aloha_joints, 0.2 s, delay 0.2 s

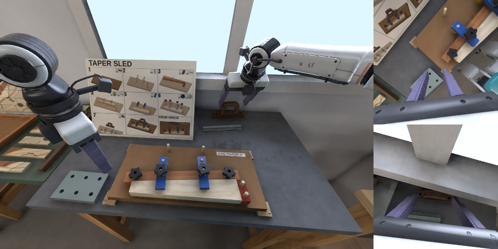R joints 104 27 -109 69 -90 63 -142, 686 -184 92, 43 4 -90, 9 -100 0, 100. L joints 118 60 -105 125 107 -89 23, 358 239 112, 0 0 -100, -64 -77 0, 44. Torso joints 325. Base. Camera 154 3 440, 74 3 -67, 3 -100 0
[2.063, 1.044, -1.836, 2.184, 1.860, -1.562, 0.410, 0.35, 1.818, 0.469, -1.897, 1.197, -1.566, 1.092, -2.471, 0.78, 0.325, 0.000, 0.000, 0.000]

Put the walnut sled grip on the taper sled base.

[2.063, 1.044, -1.836, 2.184, 1.861, -1.562, 0.410, 0.35, 1.756, 0.431, -1.901, 1.122, -1.580, 1.046, -2.494, 0.78, 0.325, 0.000, 0.000, 0.000]
